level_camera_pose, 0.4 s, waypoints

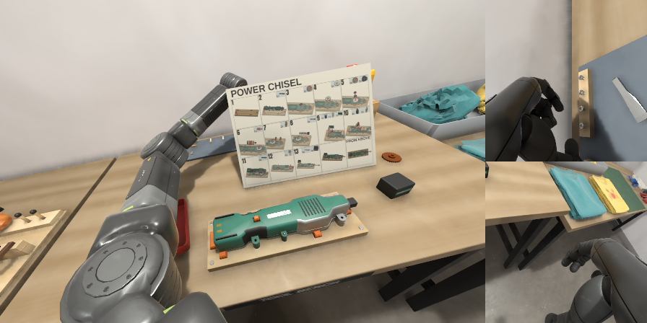R 395 241 -78, 0 100 0, 73 0 69, 68, tips 15 5 124, 24 88 125, 6 88 125, -10 40 66, -21 39 59. L -4 330 682, -22 94 26, -77 0 -64, 26, tips 17 -18 107, 16 -75 108, 6 -44 74, -10 -40 66, -21 -39 60. Base. Head 49 31. Camera 393, -9 62 78, 99 15 0
R599560230500600500573500569068t500500500i500500500m500500500r500500500l500500500 L499583420478594526423500436026t500500500i500500500m500500500r500500500l500500500 B500500500 E500500

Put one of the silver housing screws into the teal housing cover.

R599560230500600500573500569069m500501500l500500499 L499583421478594526423500436014t500494499i501509500
